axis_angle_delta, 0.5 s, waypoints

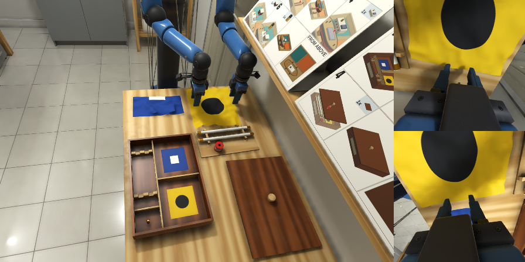R 513 21 854, 0 0 -100, 100 -4 0, 44. L 521 224 854, -1 0 -100, -100 5 1, 44. Base. Camera 1244 -258 1619, -56 25 -79, 24 96 13

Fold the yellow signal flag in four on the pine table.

right position: -0.1 0.2 -4.0; rotation: -0.01 0.03 -1.00 0.5
left position: 0.0 -0.1 -4.0; rotation: 0.05 -0.60 -0.80 0.2
base: 0.0 0.0 0.0
